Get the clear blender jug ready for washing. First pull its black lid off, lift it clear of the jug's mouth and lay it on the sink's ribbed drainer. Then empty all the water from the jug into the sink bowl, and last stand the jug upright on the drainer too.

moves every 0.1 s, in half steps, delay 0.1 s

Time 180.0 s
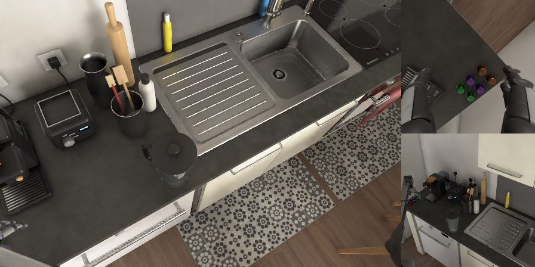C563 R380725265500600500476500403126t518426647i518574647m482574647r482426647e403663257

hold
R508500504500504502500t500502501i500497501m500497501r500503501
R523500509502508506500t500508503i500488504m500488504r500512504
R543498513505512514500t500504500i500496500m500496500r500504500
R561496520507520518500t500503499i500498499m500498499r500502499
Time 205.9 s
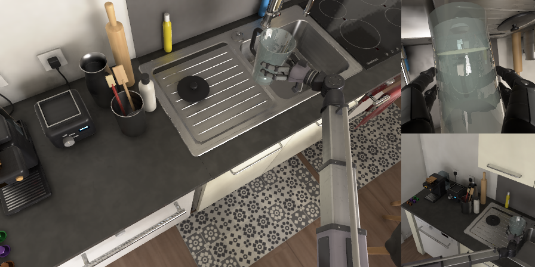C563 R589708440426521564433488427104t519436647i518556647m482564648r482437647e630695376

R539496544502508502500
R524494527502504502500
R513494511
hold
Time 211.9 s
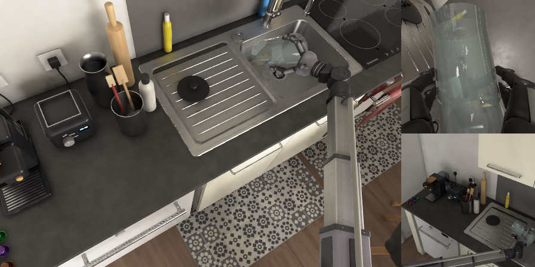C563 R598708451430521568518412545104t518435646i518555647m482563648r482436647e636695384

R500496500534490468500
R500494498538490464500
R500494498538488464500
R498496496538488464500
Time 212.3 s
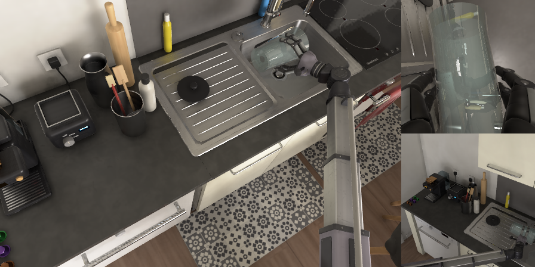C563 R598708451430520568491402520104t518435646i518555647m482563648r482436647e636695384

R494496496540488462500
R487496491542488461500
R479496485542488461500
R467496478540490464500
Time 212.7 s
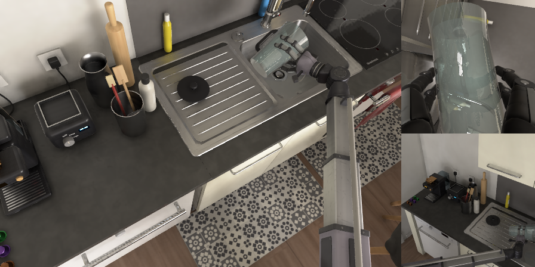C563 R597708450430521568465407493104t518435646i518555647m482563648r482436647e635695384

R454496473538490464500
R444496465536488466500
R440498462534490468500
R435496460534490470500
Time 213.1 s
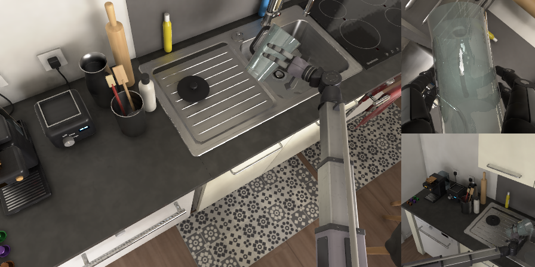C563 R587708444430521568443427463104t518435646i518555647m482563648r482436647e626695378

R433496458532490470500
R435498460532490470500
R433496460532490470500
R438496464530492472500
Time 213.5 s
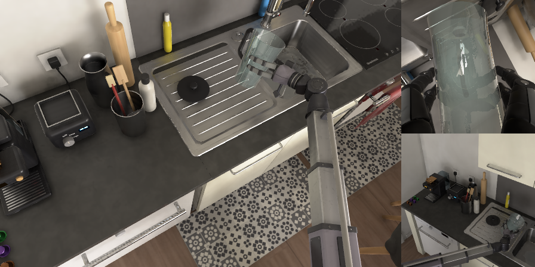C563 R572708435430521568431455443104t518435646i518555647m482564648r482436647e613695369

R442496465528492474500
R454496473523492481500
R469496480517494487500
R483496489510498493500
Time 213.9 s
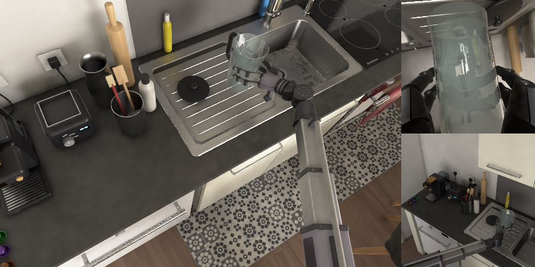C563 R560708428430521568429482432104t518435647i518556647m482564648r482436647e602695361

hold
hold
hold
hold
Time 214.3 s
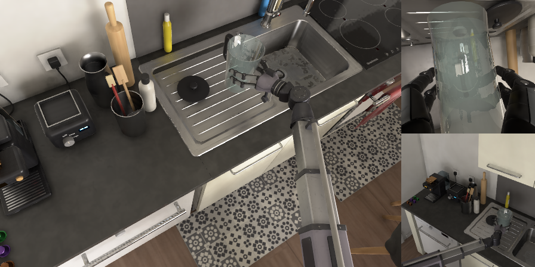C563 R557708427430521568429487431104t518435647i518556647m482564648r482436647e600695360

hold
R502498498502500500500
hold
hold
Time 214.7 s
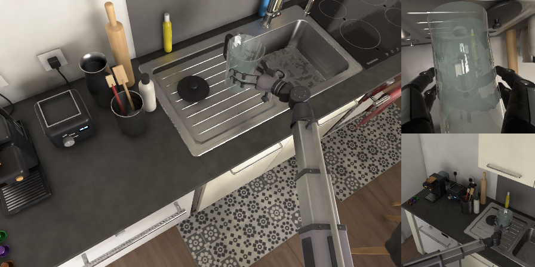C563 R558708427430521568429487431104t518435647i518556647m482564648r482436647e600695360

R500496500
hold
hold
Rt500534501m500455499
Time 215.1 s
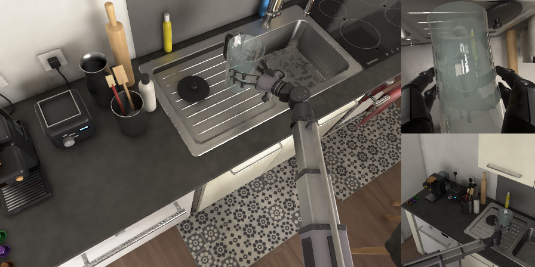C563 R558708427430521568429487431104t518435647i518556647m482564648r482436647e600695360

hold
hold
hold
hold
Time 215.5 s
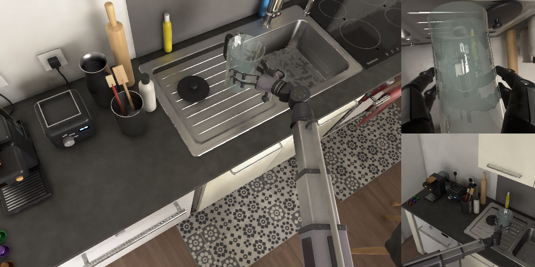C563 R558708427430521568429487431104t519435647i518556647m482564648r482436647e600695360

hold
R500504498e500506500
R500518498e500520500
R500534498e500536500
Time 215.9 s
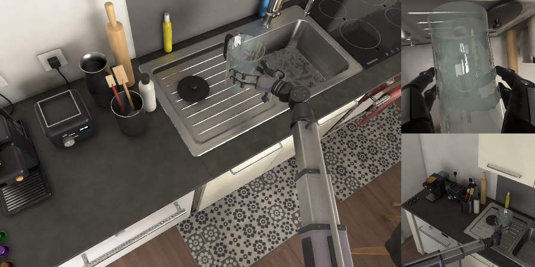C563 R558709427430521568429487431104t519435647i518556647m482564648r482436647e600695360

R500544500e500544500
R500550500e500544502
R502548498e500542500
R502542498e502542500
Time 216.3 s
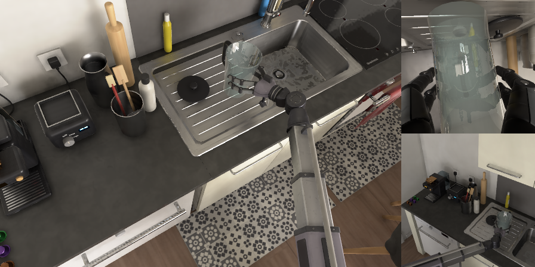C563 R557718427430522568429487431104t519435647i518556647m482564648r482436647e600705360

R502530498e502540498
R500512500
hold
hold
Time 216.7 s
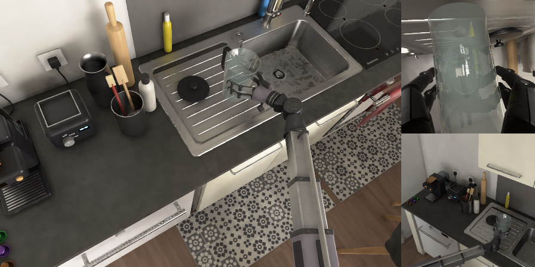C563 R558725427430520568429488431104t518435647i518556647m482564648r482437647e600712360

R500500500
hold
R500498500
hold
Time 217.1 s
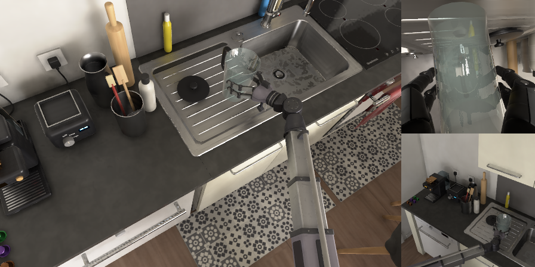C563 R558724427430521568429488431104t518435647i518556647m482564648r482437647e600712360

hold
R500498498500500500500
hold
R500498500
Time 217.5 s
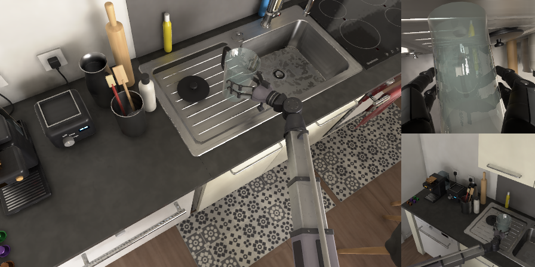C563 R558724427430520568429488431104t518435647i518556647m482564648r482437647e600712360

hold
hold
Rt500533502i500454495m500458500r500548498
R500500500t500516502i500478500m500480502r500523502
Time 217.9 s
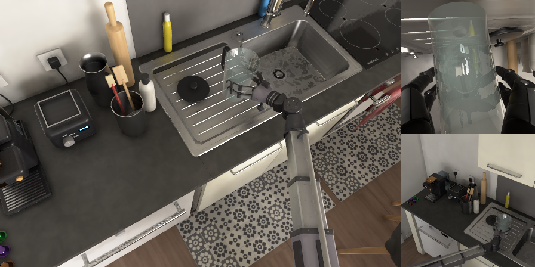C563 R558724427430520568429488431104t518435647i518556647m482564648r482437647e600712360

Rt500499500i500500501m500500501r500500501
Ri500501500m500501500r500499500
Rt500498500i500501500m500501500r500498500
Rt500498500i500501500m500501500r500499500
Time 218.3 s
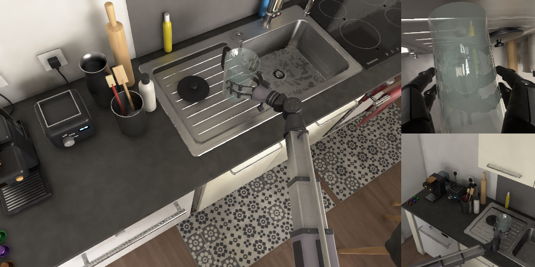C563 R558724427430521568429488431109t518434646i518558647m482566648r482435647e600712360

Rt500497500i500502500m500502501r500497500
Rt500493500i500514500m500510498r500492500
Rt500492499i500519498m500515494r500487497
Rt500491497i500516496m500514493r500489496
